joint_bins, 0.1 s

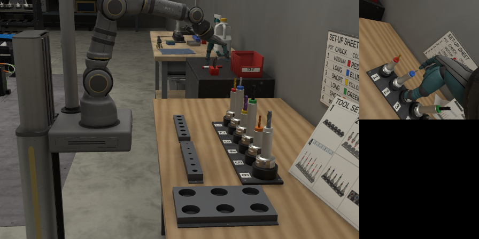R joints -7 5 12 98 -4 36 8, 518 165 317, 6 5 -100, 97 24 7, 48, tips 13 -2 104, 13 80 104, 5 36 62. Torso joints 573. Base. Camera 211 -1543 616, 9 95 -30, 100 -9 2

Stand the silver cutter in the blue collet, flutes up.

done
